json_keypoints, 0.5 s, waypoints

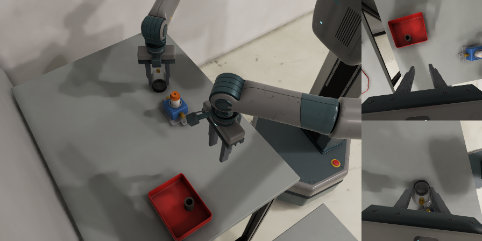R 716 -215 33, 0 1 -100, -91 42 0, 54. L 711 213 179, -1 0 -100, 3 -100 0, 48. Camera 1019 608 1041, -24 -51 -82, -90 44 0
{"right": {"points": [716.5, -215.8, 153.2, 749.9, -230.9, 33.0, 682.5, -199.5, 33.4]}, "left": {"points": [712.1, 212.8, 298.7, 712.4, 179.1, 178.7, 710.1, 246.9, 178.8]}}

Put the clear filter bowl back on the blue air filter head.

{"right": {"points": [715.7, -197.5, 251.9, 744.1, -184.9, 131.8, 685.9, -209.2, 132.1]}, "left": {"points": [711.9, 212.7, 298.8, 712.3, 178.9, 178.8, 710.0, 246.8, 178.9]}}
